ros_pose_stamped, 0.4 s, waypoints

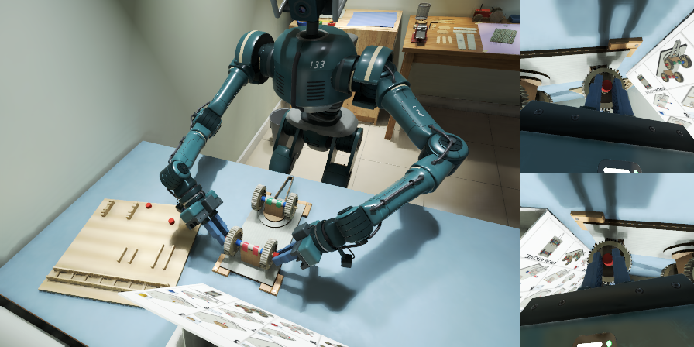R 631 43 69, 13 74 -66, -93 -14 -34, 17. L 609 198 69, 35 -67 -66, 93 14 34, 17. Base. Camera 921 402 712, -58 -44 -69, -53 84 -9
right_pose: {position: {x: 0.6309, y: 0.0431, z: 0.0686}, orientation: {x: -0.733, y: 0.542, z: 0.185, w: 0.366}}
right_gripper: {position: 0.0171}
left_pose: {position: {x: 0.6091, y: 0.1979, z: 0.0686}, orientation: {x: 0.642, y: 0.647, z: -0.126, w: 0.392}}
left_gripper: {position: 0.0171}
base: {forward: 0.0000, left: 0.0000, turn_left: 0.000}

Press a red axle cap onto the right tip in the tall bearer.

right_pose: {position: {x: 0.6314, y: 0.0448, z: 0.0682}, orientation: {x: -0.733, y: 0.542, z: 0.185, w: 0.366}}
right_gripper: {position: 0.0000}
left_pose: {position: {x: 0.6087, y: 0.1962, z: 0.0688}, orientation: {x: 0.644, y: 0.644, z: -0.126, w: 0.394}}
left_gripper: {position: 0.0000}
base: {forward: 0.0000, left: -0.0004, turn_left: 0.000}
